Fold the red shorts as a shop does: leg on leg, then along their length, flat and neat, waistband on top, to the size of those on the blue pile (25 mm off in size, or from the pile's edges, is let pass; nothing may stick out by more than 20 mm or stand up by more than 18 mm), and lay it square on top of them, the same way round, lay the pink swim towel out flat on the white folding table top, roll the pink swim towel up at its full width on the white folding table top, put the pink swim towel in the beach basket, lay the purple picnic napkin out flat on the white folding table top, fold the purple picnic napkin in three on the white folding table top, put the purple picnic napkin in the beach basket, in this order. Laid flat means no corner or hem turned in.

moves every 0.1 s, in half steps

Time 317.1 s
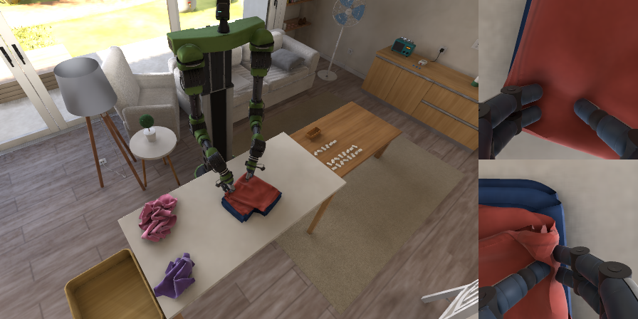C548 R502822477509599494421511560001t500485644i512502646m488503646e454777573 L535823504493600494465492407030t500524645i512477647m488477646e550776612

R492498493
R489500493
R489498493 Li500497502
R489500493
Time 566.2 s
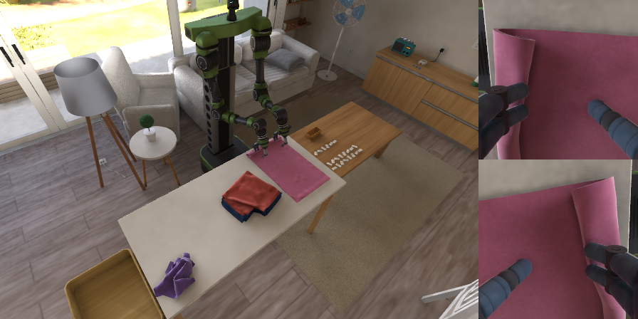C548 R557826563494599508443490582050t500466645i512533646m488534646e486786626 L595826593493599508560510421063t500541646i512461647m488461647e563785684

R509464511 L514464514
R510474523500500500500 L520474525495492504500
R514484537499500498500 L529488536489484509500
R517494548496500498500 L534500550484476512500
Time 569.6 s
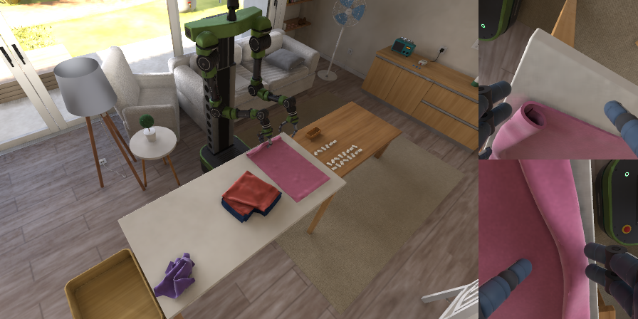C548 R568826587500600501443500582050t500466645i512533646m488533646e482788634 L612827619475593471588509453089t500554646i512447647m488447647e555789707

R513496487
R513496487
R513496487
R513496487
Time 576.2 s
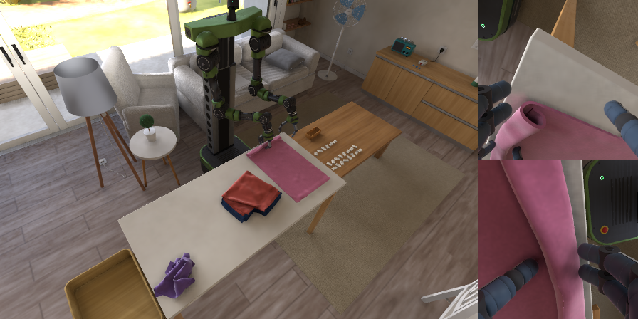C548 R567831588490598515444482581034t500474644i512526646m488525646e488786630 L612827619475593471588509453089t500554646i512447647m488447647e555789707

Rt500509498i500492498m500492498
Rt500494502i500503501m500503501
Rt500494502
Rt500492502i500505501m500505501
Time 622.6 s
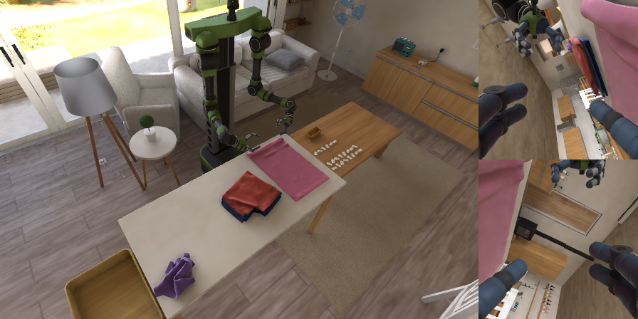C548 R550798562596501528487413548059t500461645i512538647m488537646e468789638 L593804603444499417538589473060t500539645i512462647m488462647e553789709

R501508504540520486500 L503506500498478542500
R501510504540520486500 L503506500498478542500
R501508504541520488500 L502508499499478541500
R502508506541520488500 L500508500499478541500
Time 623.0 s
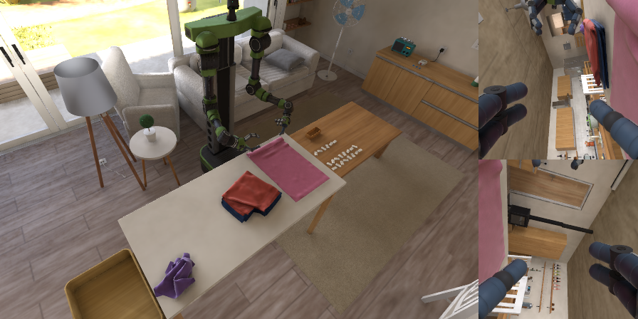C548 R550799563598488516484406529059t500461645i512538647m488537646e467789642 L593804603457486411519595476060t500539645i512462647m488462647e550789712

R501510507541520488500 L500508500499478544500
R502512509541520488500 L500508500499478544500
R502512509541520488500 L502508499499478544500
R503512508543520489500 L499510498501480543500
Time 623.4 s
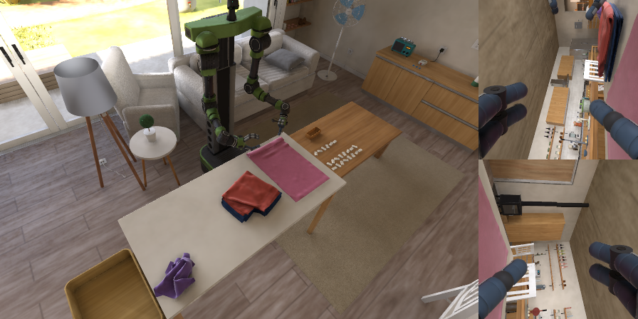C548 R549800563598479501479403509059t500461645i512538647m488537646e465788647 L593804603473477407499597476060t500539645i512462647m488462647e546788715

R503512508543520489500 L499512498501480543500
R505512506543520489500 L498512497499480544500
R506514508540520489500 L499512498501480543500
R505512506529514492500 L500510500501486530500
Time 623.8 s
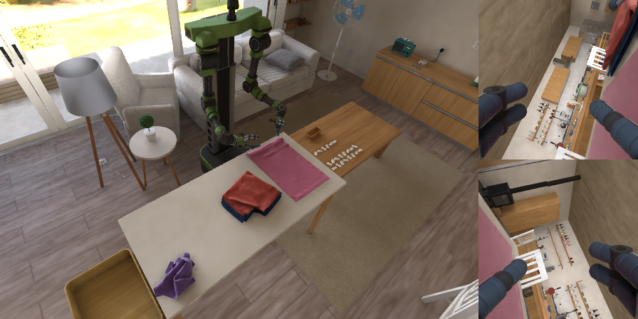C548 R549801564596475487474404491059t500461645i512538647m488537646e463788652 L593805602487473405481595475060t500539645i512462647m488462647e543788718

L501508502501492517500
hold
hold
hold
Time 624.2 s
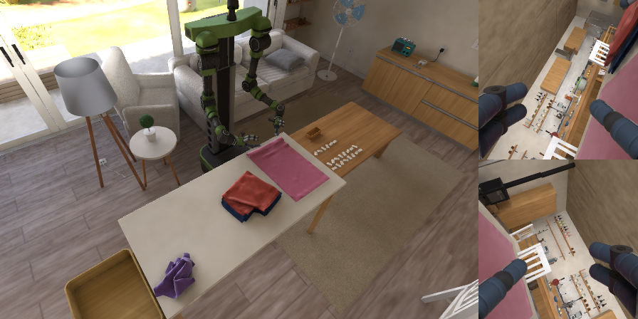C548 R549802565594474480471406483059t500461645i512538647m488537646e462788653 L593805602495472404472593474060t500539645i512462647m488462647e542787720

R504506502513506497500 L502508499501494514500
R505510503528512493500 L499510496500488528500
R506514508538518490500 L498512497501482540500
R506514508543520489500 L498514497501480543500
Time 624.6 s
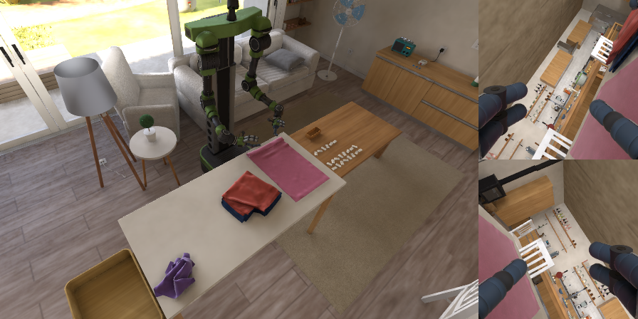C548 R549803565593474474468408476059t500461645i512538647m488537646e461787655 L592806602501472404465590473060t500539645i512462647m488462647e541787721

R505516509544520488500 L498514497502480544500
R506516508544520488500 L498516497500480546500
R507518509545518490500 L498516497500480546500
R507518509545518490500 L498516497500480546500
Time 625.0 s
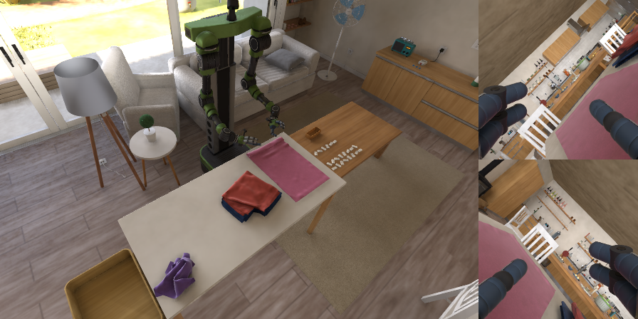C548 R550805566587477456457421457059t500461645i512538647m488537646e457786659 L592807601521475405445577468060t500539645i512462647m488462647e540786725

R507518509545518490500 L498516494502480544500
R507520509545520490500 L498518494502480547500
R507518509544520491500 L498518494502480547500
R507520509545518490500 L496518495502480547500
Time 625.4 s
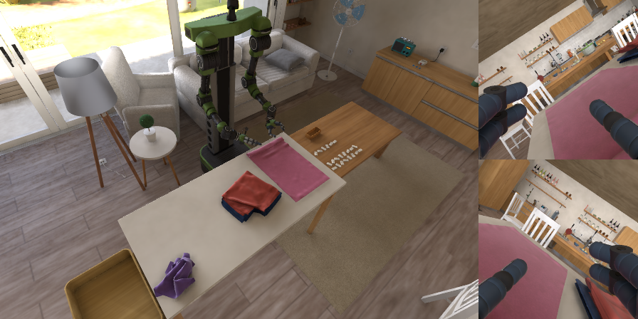C548 R550808567580485442447436444059t500461645i512538647m488537646e454785661 L591809600537484409431562461060t500539645i512462647m488462647e540785729

R507520509544518488500 L496518495500480546500
R510520510544518488500 L496520495500480546500
R510522510544518488500 L498522494500482546500
R510522510545518490500 L497524492502482547500
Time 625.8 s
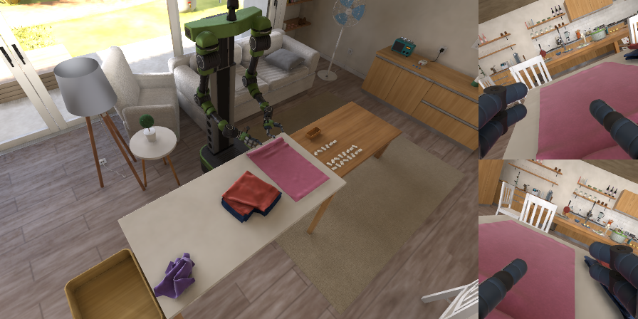C548 R551811568573496432438455436059t500461645i512538647m488537646e450784662 L590812599550495413423543453060t500539645i512462647m488462647e542785732

R509524511544518491500 L497524492502482547500
R510524513541516491500 L498526494502480547500
R511526511538516490500 L498528494502480544500
R511526511538514490500 L498530494502480544500
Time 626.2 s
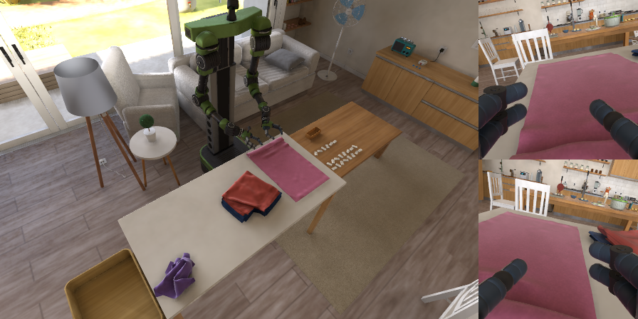C548 R551814570566508426429474434059t500461645i512538647m488537646e447784661 L589815598558510419420523445060t500539645i512462647m488462647e545785733

R511530511534514491500 L495532494502486534500
R511532511528510493500 L495536494500490523500
R510526510518508496500 L498532497
hold
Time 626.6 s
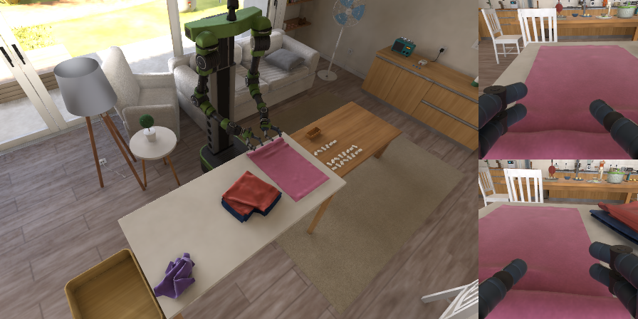C548 R552819571562518424424489436059t500461645i512538647m488537646e445784659 L588819597562519424421510439060t500539645i512462647m488462647e547786732

R506508501
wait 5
L504510502
hold
hold
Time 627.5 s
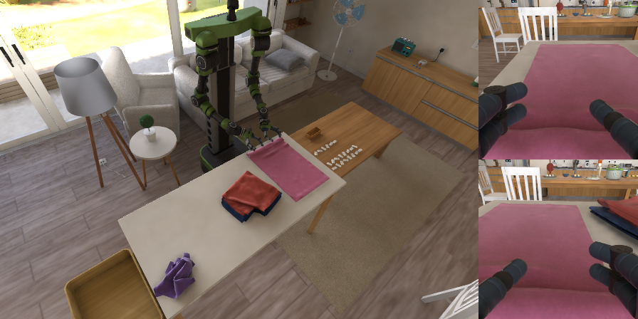C548 R553820571561519423424490436059t500461645i512538647m488537646e445784659 L587820597562520424422510439060t500539645i512462647m488462647e547786732

hold
R502516503 L505524503
R499532506 L504536505
R499544508 L502546506
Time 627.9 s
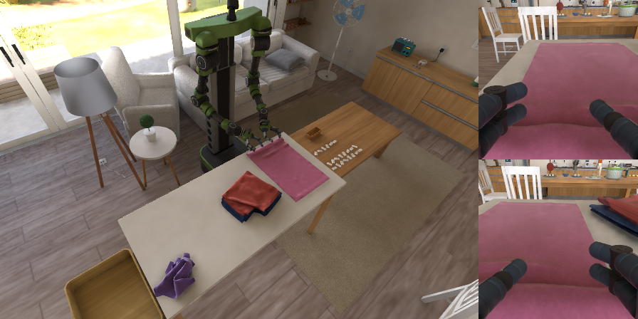C548 R552822572561519423424490436059t500461645i512538647m488537646e445784659 L587822597562520424422510439060t500539645i512462647m488462647e547786732

R499546508 L499548506
R499538506 L499542506
R501528504 L500534503
R501522502 L501526502
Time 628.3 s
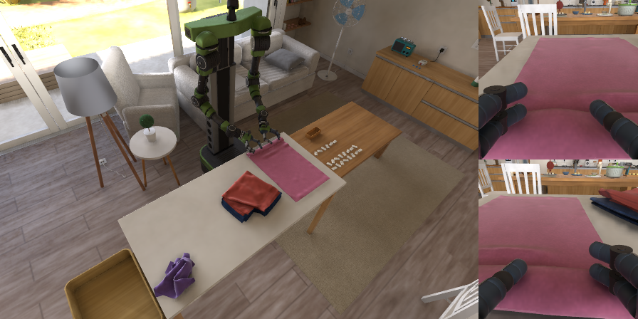C548 R552827573561519423424489436059t500461645i512538647m488537646e446784658 L587827598562520424421510439060t500539645i512462647m488462647e548786731

R503518500 L503522500
hold
hold
hold
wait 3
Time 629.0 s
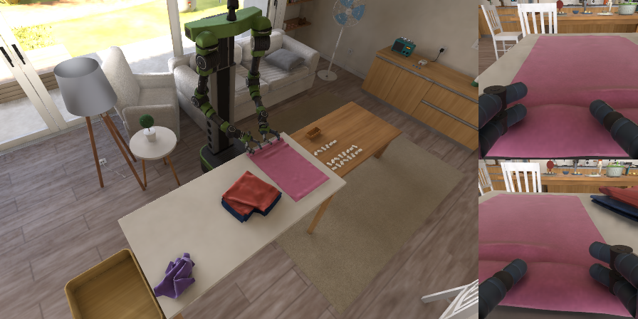C548 R551829573561519423424489436059t500461645i512538647m488537646e446784658 L587828598562520424421510439060t500539645i512462647m488462647e548786730

L503510500
L504512502
hold
hold
hold
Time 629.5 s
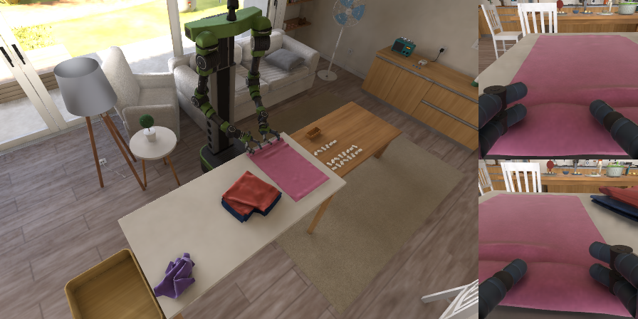C548 R551829573561519423424489436059t500461645i512538647m488537646e446784658 L587829598562520424421510439060t500539645i512462647m488462647e548786730

L503508500
hold
R506504501
R511504494 L508508494
R516504488 L514508486
R518504481 L519508480
R521504478 L521508478
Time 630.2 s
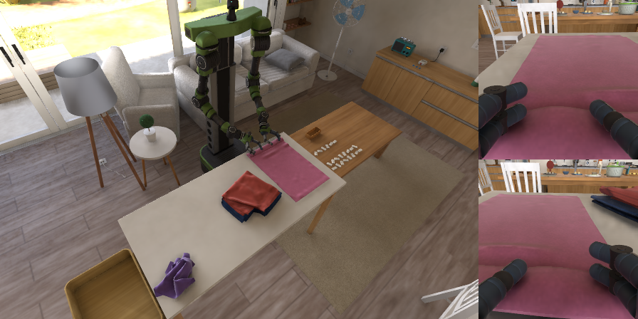C548 R553829571561519423424489436059t500461645i512538647m488537646e448785657 L588829596562520424421510439060t500539645i512462647m488462647e548787728

R521504478 L521508478
R522504480 L519510480
R521504478 L521508478
R521504478 L521508478
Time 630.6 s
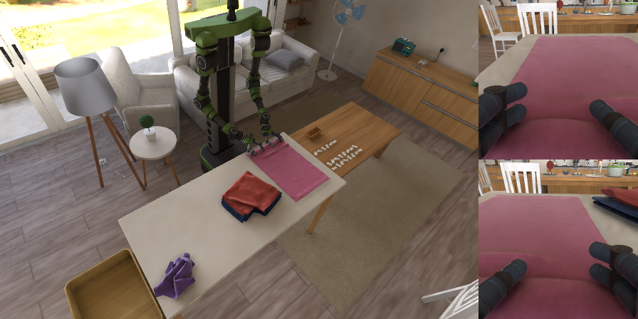C548 R556829568561519423424489436059t500461645i512538647m488537646e451786654 L591829593562520424422510439060t500539645i512462647m488462647e549787724

R521506478 L521510478
R521504478 L519510480
R521504478 L521508478
R521504478 L522510480
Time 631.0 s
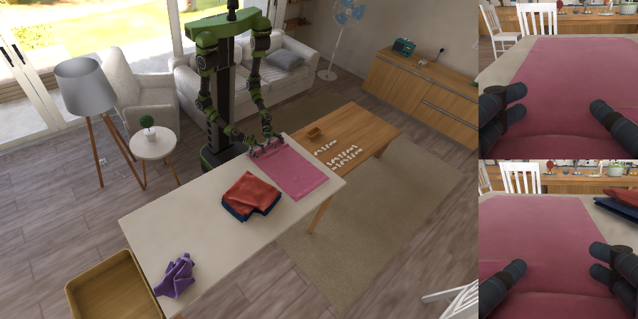C548 R558830564561519423424490436059t500461645i512538647m488537646e454787651 L594829589562520424421510439060t500539645i512462647m488462647e550788720

R521502478 L521508478
R519504480 L519508480
R514504486 L514508486
hold
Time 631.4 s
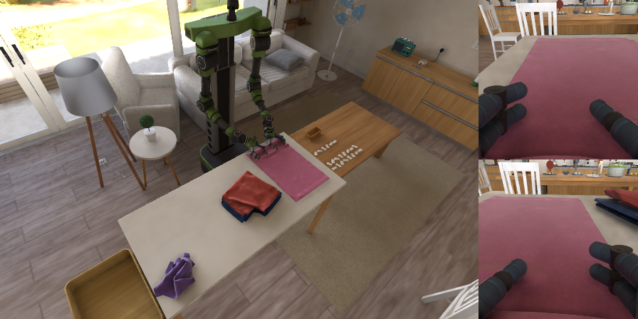C548 R561830561561519423424489436059t500461645i512538647m488537646e457788649 L596829586562520424421510439060t500539645i512462647m488462647e551788717

hold
R504502499
hold
hold
R501496504498500501500 L500500503499502498500
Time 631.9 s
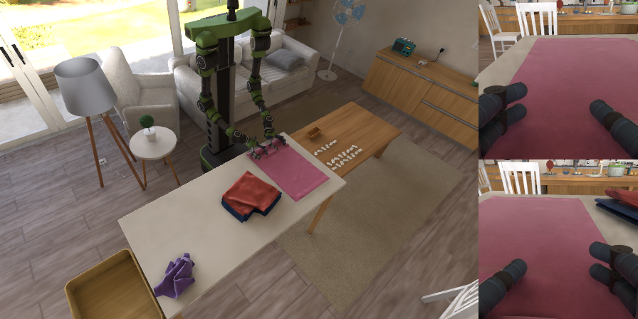C548 R561830560561519423424489436059t500461645i512538647m488537646e458788649 L597829586562520424421510439060t500539645i512462647m488462647e551788716

R496486508496498501500 L496492508499502496500
R493480513493498501500 L493486513499502493500
R489480519493498501500 L489484519499500493500
R478484533493500501500 L476490534
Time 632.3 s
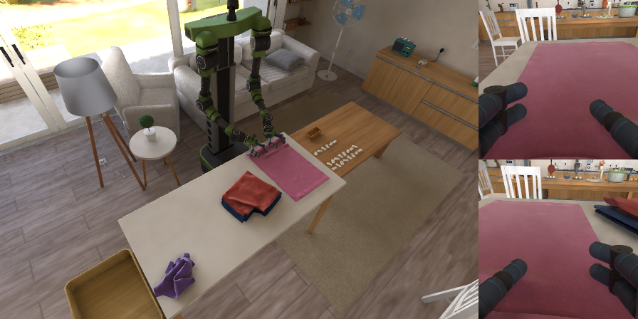C548 R560826562562517423424487436059t500461645i512538647m488537646e456787651 L595826588562517423421513439060t500539645i512462647m488462647e550788719

R462494553 L461500554
R449498568 L448504569499502498500
R446502573 L446508573
R459512555 L459516555
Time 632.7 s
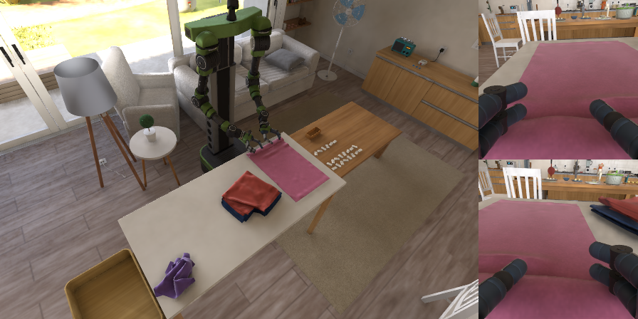C548 R551825573562516423424486436059t500461645i512538647m488537646e447785657 L587826598562516423421513440060t500539645i512462647m488462647e548786730

R478522533 L478524533
R492528516 L494530515
R498532507 L499534508
R501524504
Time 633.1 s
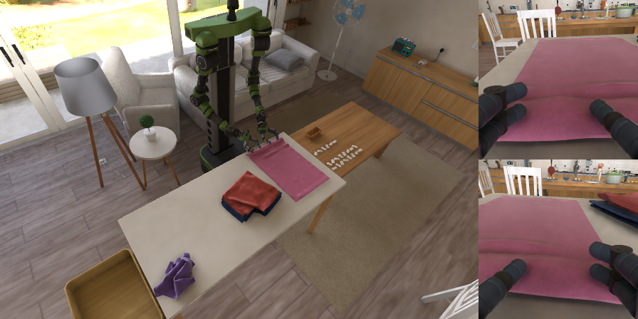C548 R549829576562515423424486437059t500461645i512538647m488537646e444783659 L584829601562516423421513440060t500539645i512462647m488462647e548785733

hold
L503508500
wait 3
Rm500501500
hold
R504504502
Rm500501501 L504504499
hold
hold
R504504502
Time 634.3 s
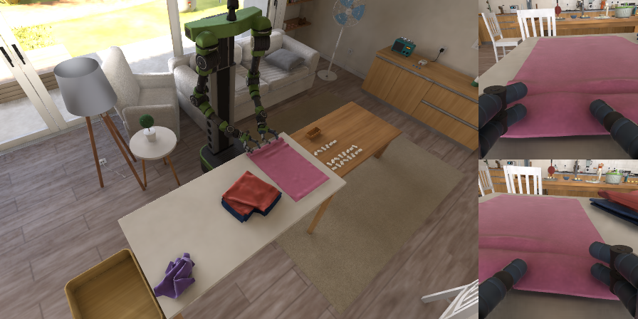C548 R549830576562515423424486437060t500461645i512538647m488539647e444783659 L584830601562516423421513440060t500539645i512462647m488462647e548785733

Rm500499500
hold
R507502499m500499499 L506506495
R512502493 L511506489
R516504485 L515506483
R519504480 L518506481
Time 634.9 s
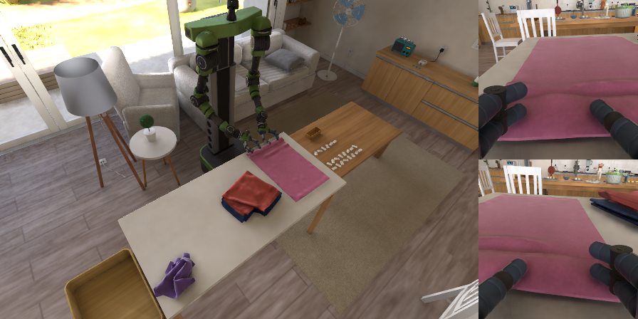C548 R550830575562515423424486437060t500461645i512538647m488538646e445784658 L585830600562516423421513440060t500539645i512462647m488462647e548786732

R521504478 L519506480
R521504478 L521506478
R521504481 L521508478
R522504480 L521508478
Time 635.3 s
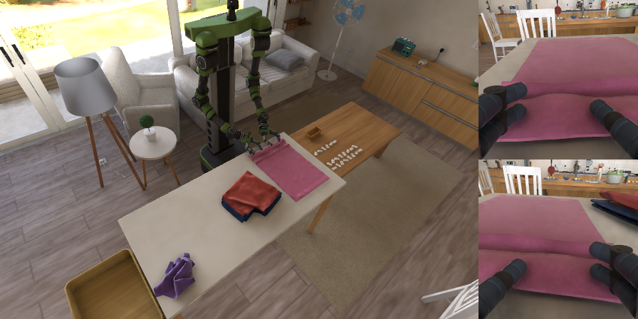C548 R552830572562515423424486437060t500461645i512538647m488538646e448785656 L588830597562516423421513440060t500539645i512462647m488462647e548787728

R522504480 L519508480
R521504478 L519508480
R519504482 L516506482
L513508487
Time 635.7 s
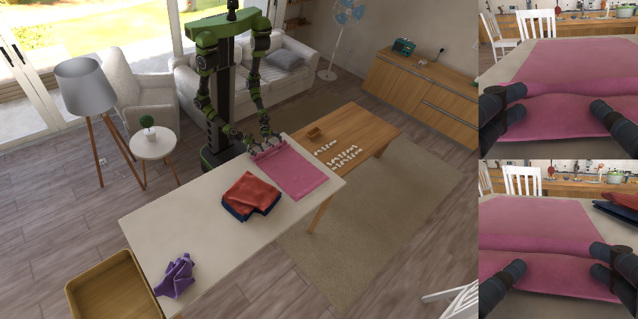C548 R555830568562515423424486437060t500461645i512538647m488538646e451786654 L591830593562516423421513440060t500539645i512462647m488462647e549787724

Rm500500501
hold
hold
R504504499 L501506502
R503506500 L498506507
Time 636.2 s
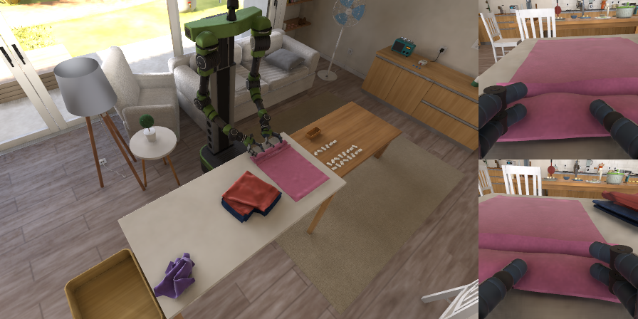C548 R556831568562515423424486437060t500461645i512538647m488538647e452786654 L591830593562516423421513440060t500539645i512462647m488462647e549787724

R498506507 L493508513
R493504513m500500499 L488508517
R488504520 L486508521
R486504524 L486506521
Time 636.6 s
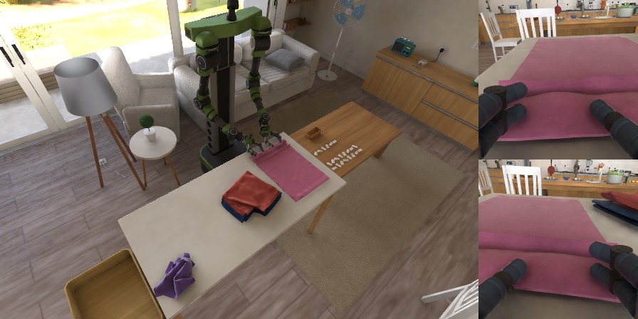C548 R555831569562515423424486437060t500461645i512538647m488538647e450786655 L589831595562516423421513440060t500539645i512462647m488462647e549787726

R486504524 L485506522
R486502524 L485506522t500500501
R486504524 L485506522
R486504524 L486506521
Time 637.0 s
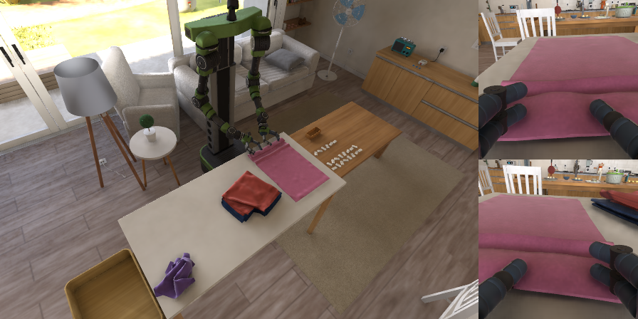C548 R552831573562516423424486437060t500461645i512538647m488538646e447785657 L586831598562516423421513440060t500539646i512462647m488462647e548786730

R486504524 L486506524m500500499
R486504524 L485506522
R486502524 L485506522t500500499
R486504521 L488506520
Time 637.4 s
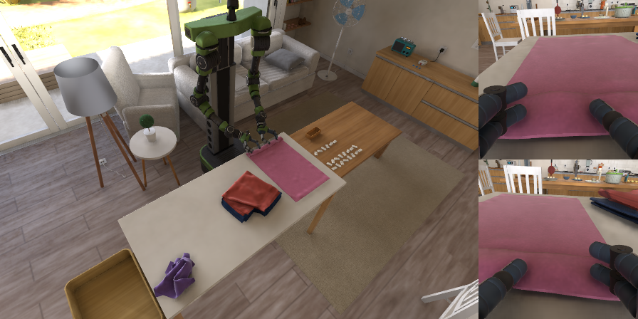C548 R549831577562515423424486437060t500461645i512538647m488538646e443783659 L583831602562516423421513440060t500539646i512462647m488462646e548785734

R492504516 L492506516
R497504510
L502504503m500500501
Rm500500501
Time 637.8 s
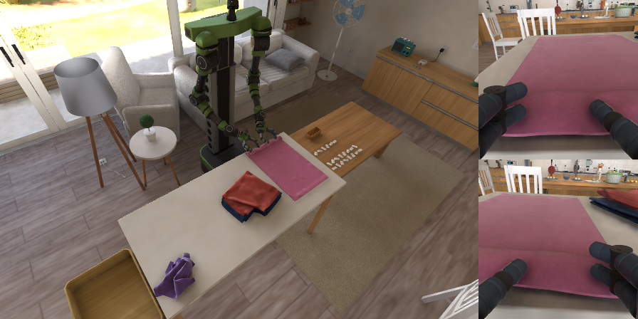C548 R547831579562515423424486436060t500461645i512538647m488538647e442783660 L581831604562516423421513440060t500539645i512462647m488462647e548785736

hold
hold
R498502507 L501502507
R493502513 L496502514
R489504519 L492502519500498500500
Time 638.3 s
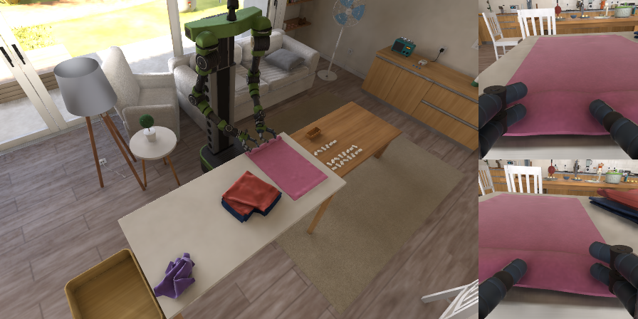C548 R546831580562516423424486436060t500461645i512538647m488538647e441782661 L581831605562516423421513440060t500539645i512462647m488462647e548784737

R487504523m500499499 L492502522t500501500
R487504523 L492500522
R489504521 L493500521
R494504518 L497500515m500501500
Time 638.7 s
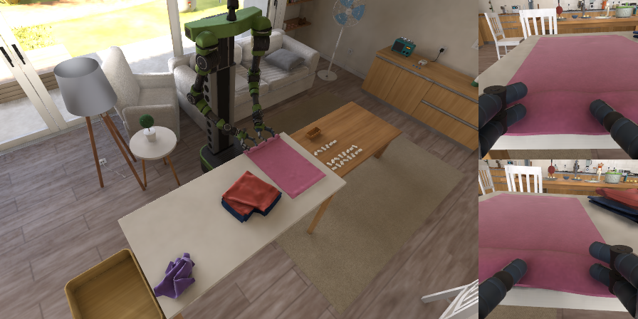C548 R544831582562516423424486437059t500461645i512538647m488538646e438781662 L578831608562516423422513439060t500539645i512462647m488462647e550783740

hold
R504504505
Lt500501501
hold
Lm500501499
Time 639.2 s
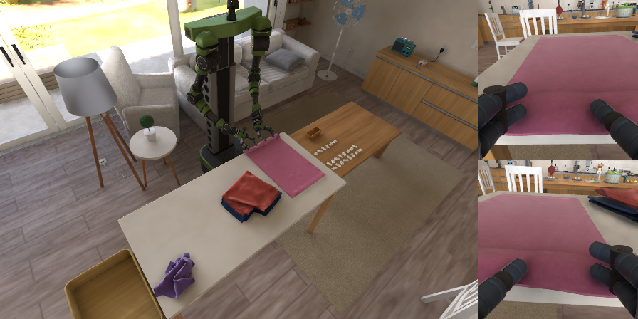C548 R543831584562515423424486436060t500461645i512538647m488538646e437780662 L577831610562516423422513439060t500540646i512462647m488462647e550783741

R502494503 L511492501
R501480504 L510478503
R499472506m500501500 L508470504t500500499
Lm500499500
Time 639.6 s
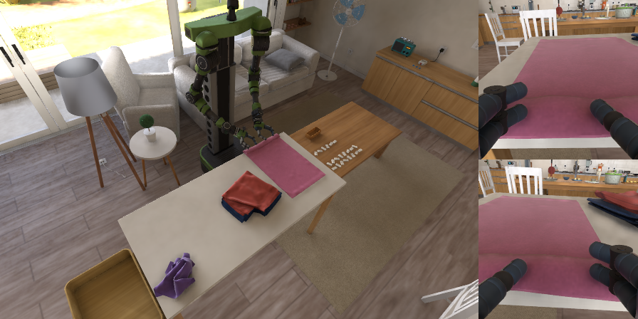C548 R542828584562516423424486436060t500461645i512538647m488538646e435780663 L577828610562516423422513439060t500540646i512462647m488463646e550782743

hold
hold
hold
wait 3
L509498498
